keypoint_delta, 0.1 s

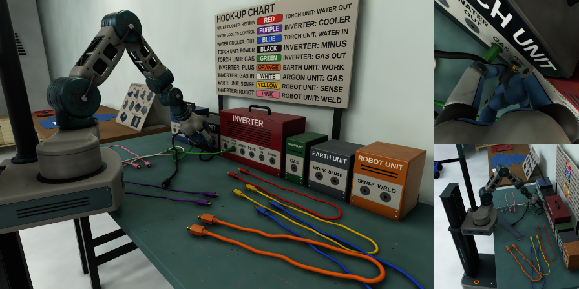R -52 332 1159, 48 80 35, 59 -1 -81, 18, tips 0 -16 158, -14 0 124, 0 21 160, 24 0 96. Base. Camera 391, -1 28 96, 100 2 0

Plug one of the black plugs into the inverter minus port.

R500500502509501487491501512t500502499i499500498m500489495r500500503 B500500500
